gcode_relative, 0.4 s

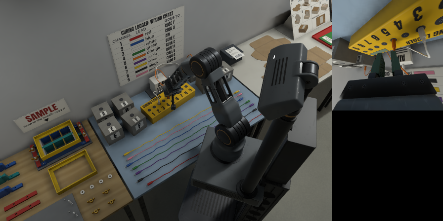R 437 -277 132, 22 -47 -86, 84 54 -8, 19. Base. Camera 79 667 1242, 24 -57 -78, -94 -34 -4

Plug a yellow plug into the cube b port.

G91 G1 X-26.9 Y-45.2 Z10.9 A-6.5 B10.5 C7.5 S18.6
